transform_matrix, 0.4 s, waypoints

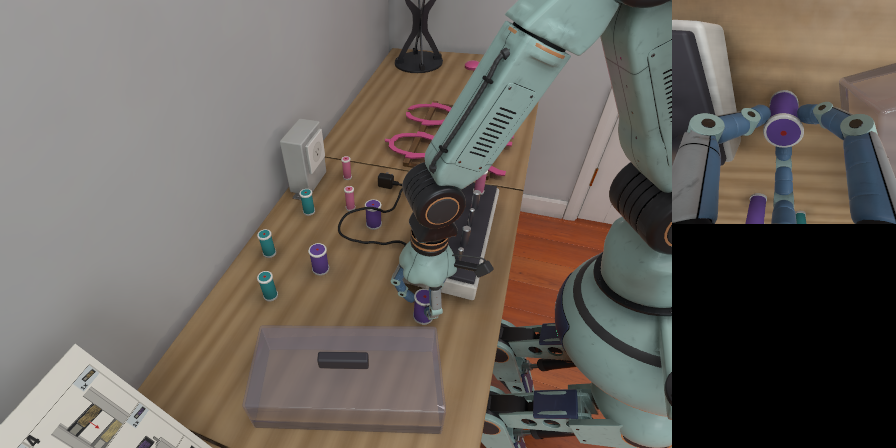R 283 148 54, 0 0 -100, 46 89 0, 32, tips 0 -24 146, 21 12 146, -21 12 145. Base. Camera 193 627 716, 34 -64 -69, -92 -39 -9
matrix: -0.889 0.459 -0.004 0.283 0.459 0.889 0.003 0.148 0.004 0.001 -1.000 0.054; gripper: 0.032; thumb: 0.000 -0.024 0.146; index: 0.021 0.012 0.146; middle: -0.021 0.012 0.145
base: 0.000 0.000 0.000

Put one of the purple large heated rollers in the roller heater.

matrix: -0.887 0.463 -0.004 0.284 0.463 0.887 0.002 0.146 0.004 0.000 -1.000 0.073; gripper: 0.016; thumb: 0.000 -0.009 0.139; index: 0.002 0.001 0.136; middle: -0.002 0.002 0.136
